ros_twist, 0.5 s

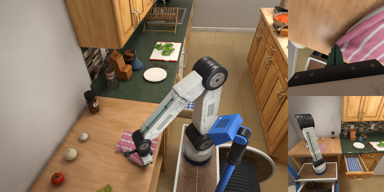R 513 164 947, 0 -1 -100, 65 -76 1, 2. Camera 305 666 1924, 24 -71 -66, -96 -26 -8

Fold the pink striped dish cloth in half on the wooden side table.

twist: {linear: {x: 0.008, y: -0.013, z: -0.030}, angular: {x: 0.00, y: 0.01, z: -0.02}}
gripper: {position: 0.040}
